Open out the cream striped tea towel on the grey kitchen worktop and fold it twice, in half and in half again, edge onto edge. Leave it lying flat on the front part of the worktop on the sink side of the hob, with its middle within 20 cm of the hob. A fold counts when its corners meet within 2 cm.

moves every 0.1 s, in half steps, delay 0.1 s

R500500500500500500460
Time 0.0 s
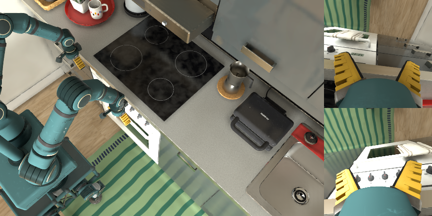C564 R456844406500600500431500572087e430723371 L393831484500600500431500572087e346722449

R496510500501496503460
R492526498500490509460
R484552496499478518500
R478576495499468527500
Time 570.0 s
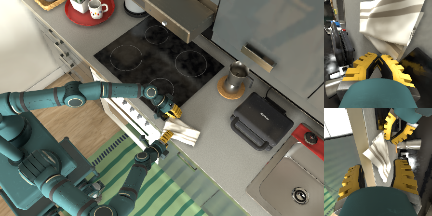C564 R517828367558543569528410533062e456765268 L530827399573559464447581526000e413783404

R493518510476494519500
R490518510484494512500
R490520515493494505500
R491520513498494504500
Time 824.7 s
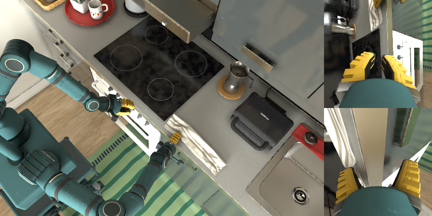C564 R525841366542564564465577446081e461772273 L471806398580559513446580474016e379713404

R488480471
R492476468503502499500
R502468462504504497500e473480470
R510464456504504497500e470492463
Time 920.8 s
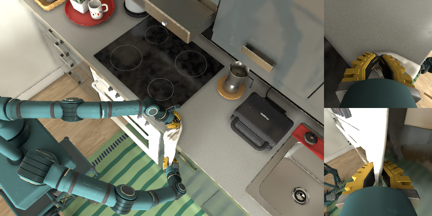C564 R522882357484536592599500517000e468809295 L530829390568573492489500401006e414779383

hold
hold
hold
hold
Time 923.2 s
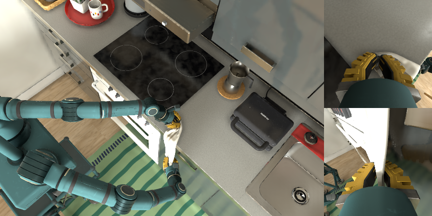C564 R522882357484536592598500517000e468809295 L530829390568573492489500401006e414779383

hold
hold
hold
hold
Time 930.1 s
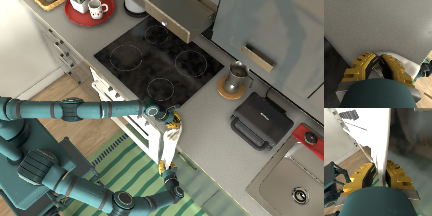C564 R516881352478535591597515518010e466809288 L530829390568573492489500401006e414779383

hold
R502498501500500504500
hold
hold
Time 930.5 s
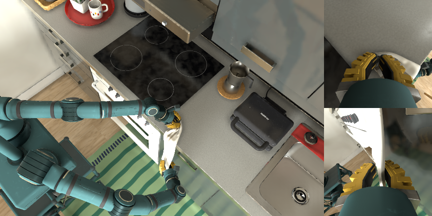C564 R517880352475535590596521518010e467808290 L530829390568573492489500401006e414779383

hold
hold
R500502500500500500490
hold
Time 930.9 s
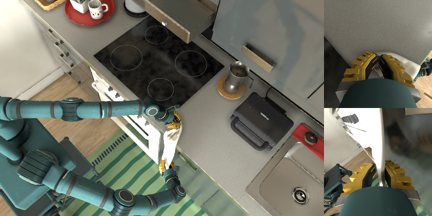C564 R517880352475535590596521518010e467809290 L530829390568573492489500401006e414779383

hold
hold
hold
hold
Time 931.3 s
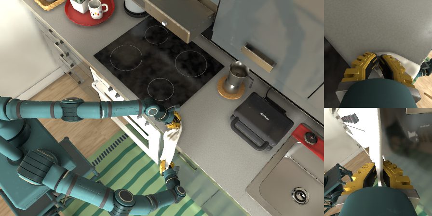C564 R516880352475535590596521518001e467809290 L530829390568573492489500401006e414779383

hold
hold
hold
hold
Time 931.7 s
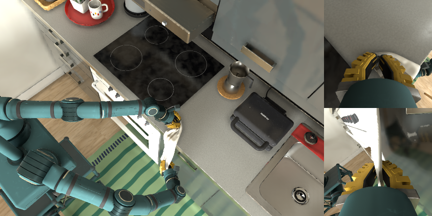C564 R516880352475535590596521518001e467809290 L530829390568573492489500401006e414779383

hold
hold
hold
hold
hold
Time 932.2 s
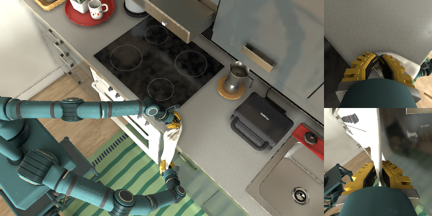C564 R516880352475535590596521518001e467809290 L530829390568573492489500401006e414779383

hold
hold
hold
hold
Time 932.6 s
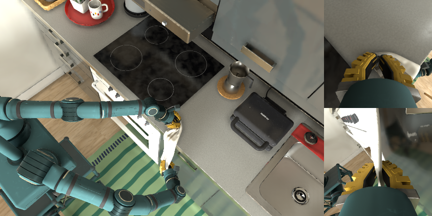C564 R516880352475535590596521518001e467809290 L530829390568573492489500401006e414779383

hold
hold
hold
hold
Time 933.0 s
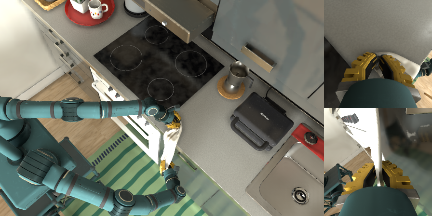C564 R516880352475535590596521518001e467809290 L530829390568573492489500401006e414779383

hold
hold
hold
hold
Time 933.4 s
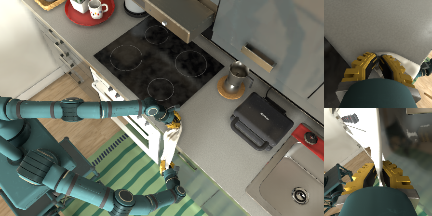C564 R516880352475535590596521518001e467809290 L530829390568573492489500401006e414779383

hold
hold
hold
hold
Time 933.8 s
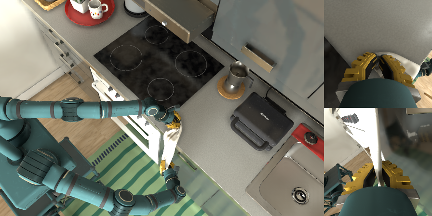C564 R516880352475535590596521518001e467809290 L530829390568573492489500401006e414779383

hold
hold
hold
hold
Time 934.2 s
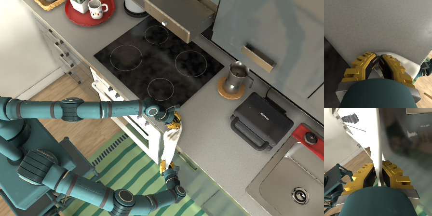C564 R516880352475535590596521518001e467809290 L530829390568573492489500401006e414779383

hold
hold
hold
hold
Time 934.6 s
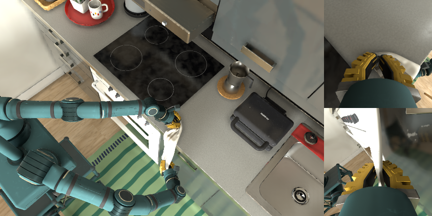C564 R516880352475535590596521518001e467809290 L530829390568573492489500401006e414779383

hold
hold
hold
hold
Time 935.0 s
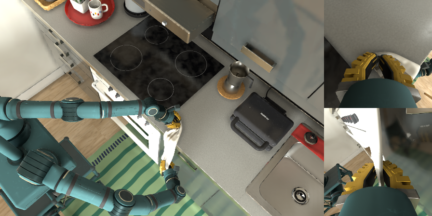C564 R516880352475535590596521518001e467809290 L530829390568573492489500401006e414779383

hold
hold
hold
hold
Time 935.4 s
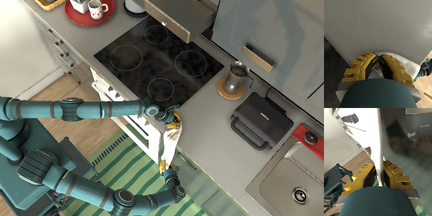C564 R517880352475535590596521518001e467809290 L530829390568573492489500401006e414779383

hold
hold
hold
hold
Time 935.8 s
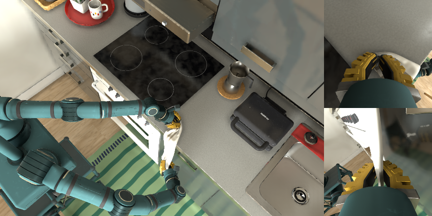C564 R516880352475535590596521518001e467809290 L530829390568573492489500401006e414779383

hold
hold
hold
hold
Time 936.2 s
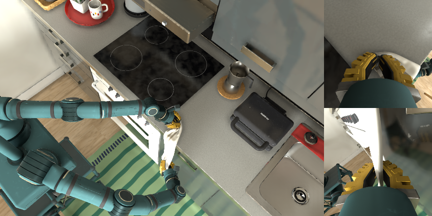C564 R516880352475535590596521518001e467809290 L530829390568573492489500401006e414779383

hold
hold
hold
hold
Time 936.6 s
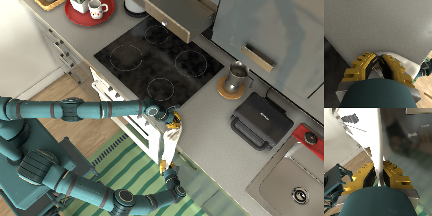C564 R516880352475535590596521518001e467809290 L530829390568573492489500401006e414779383

hold
hold
hold
hold
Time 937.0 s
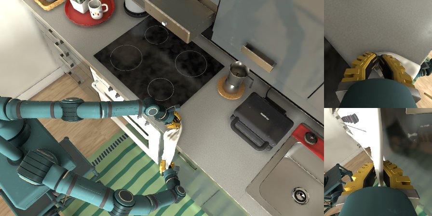C564 R516880352475535590596521518001e467809290 L530829390568573492489500401006e414779383

hold
hold
hold
hold
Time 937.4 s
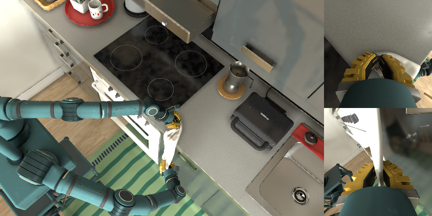C564 R516880352475535590596521518001e467809290 L530829390568573492489500401006e414779383

hold
hold
hold
hold
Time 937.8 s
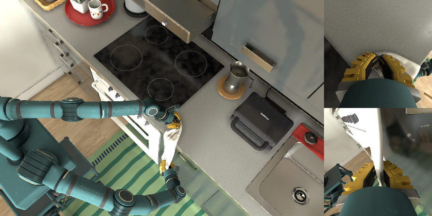C564 R516880352475535590596521518001e467809290 L530829390568573492489500401006e414779383

hold
hold
hold
hold
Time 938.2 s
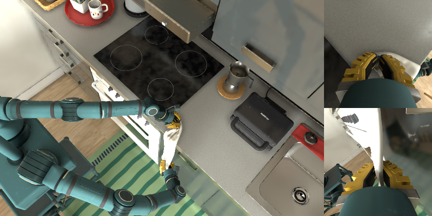C564 R516880352475535590596521518001e467809290 L530829390568573492489500401006e414779383

hold
hold
hold
hold
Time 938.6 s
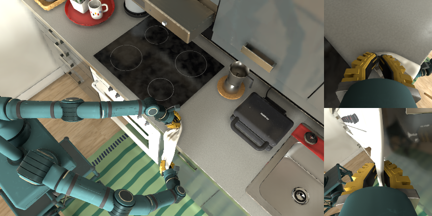C564 R516880352475535590596521518001e467809290 L530829390568573492489500401006e414779383

R502500501500500500510
hold
hold
hold
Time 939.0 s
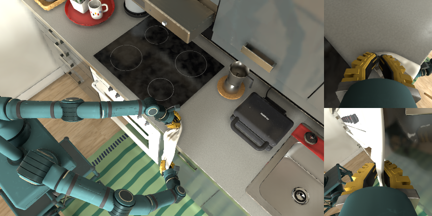C564 R517880352475535590596521518007e467809290 L530829390568573492489500401006e414779383

hold
hold
hold
hold
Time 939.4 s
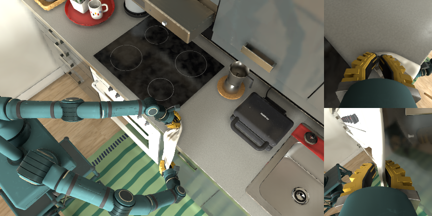C564 R517880352475535590596521518012e467809290 L530829390568573492489500401006e414779383

hold
R500502500500500500494
hold
hold
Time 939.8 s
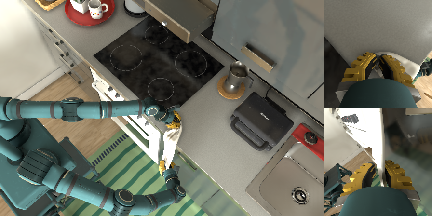C564 R517880352475535590596521518011e467809290 L530829390568573492489500401006e414779383

hold
hold
hold
hold
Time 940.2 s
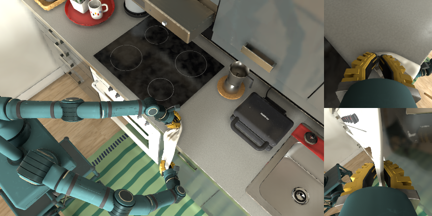C564 R516880352475535590596521518004e467809290 L530829390568573492489500401006e414779383

hold
hold
hold
hold
hold
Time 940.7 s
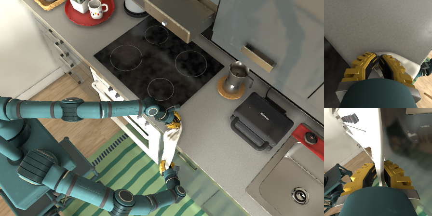C564 R517880352475535590596520518004e467809290 L530829390568573492489500401006e414779383

R497496496499500506500e498500495
R493488492498500512500e494496486
R485480485496498520500e490488476
R476472481495498527500e491482470
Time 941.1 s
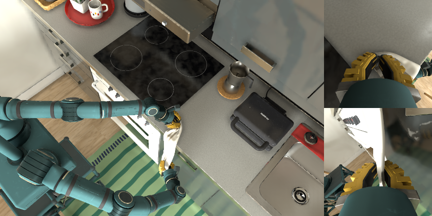C564 R515878351473535590595526518004e466808289 L530829390568573492489500401006e414779383

R471466478494498533500e490476467
R470460475494498537500e491470470
R469460474494498537500
R469458474493498539500
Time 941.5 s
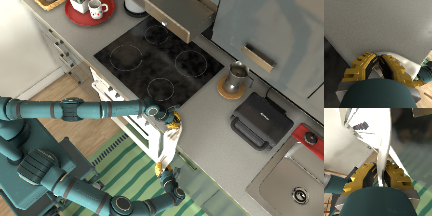C564 R509871347465532588586548517004e465804282 L530829390568573492489500401006e414779383

R471456478493498539500e491474475
R475454480494500537500e493476476
R476452481494500537500e493472478
R480448482493500539500e493470480
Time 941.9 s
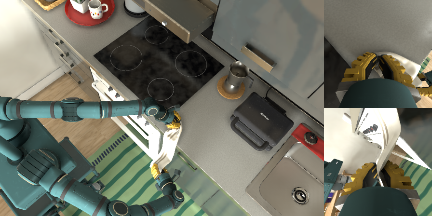C564 R504862342457526586570570514004e463797277 L530829390568573492489500401006e414779383

R482448483493498539500e487480477
R482448483494498537500
R482448483494500537500e487478477
R483446486494500537500e485480476
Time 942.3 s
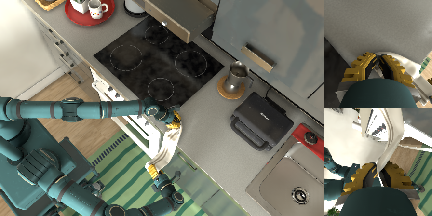C564 R499851338450518585548587510004e461792272 L530829390568573492489500401006e414779383

R483444486493500539500
R486442488494500537500
R490434493494500536500
R495426497494502536500e487470482
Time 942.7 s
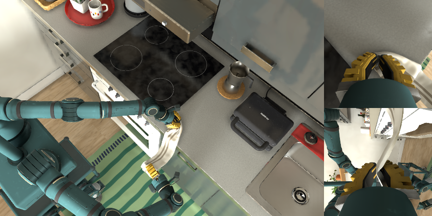C564 R496839335447509584524597504004e459786268 L530829390568573492489500401006e414779383

R503416504494502533500e486466483
R508410506495504531500e488454489
R511408513496504529500e494446499
R517408516497506526500e496448503
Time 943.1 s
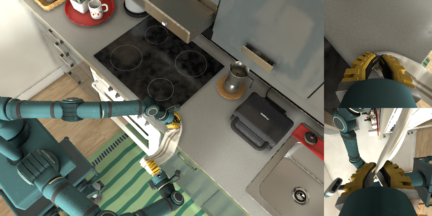C564 R496821336448501585500600499004e456778265 L530829390568573492489500401006e414779383

R523416521499506520500e500454509
R527418526499506515500e501458512
R530422530499506511500e503460515
R529432527500508509500e503464515
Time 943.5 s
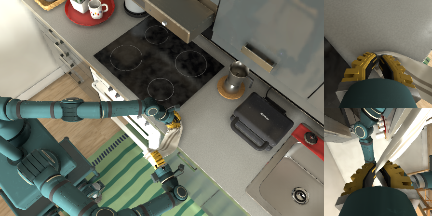C564 R501803341452496587487599498004e456767267 L530829390568573492489500401006e414779383

R524450519501506507500e500478509
R514470512500504504500e502490505
R508486506501502503500e500490504
Re501496503
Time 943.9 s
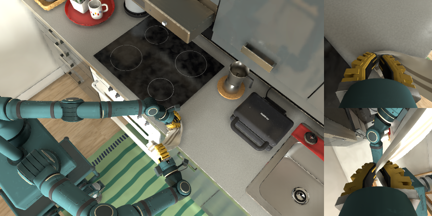C564 R505794344455494589483599498004e456762269 L530829390568573492489500401006e414779383

hold
hold
hold
hold
R505492503500506504500
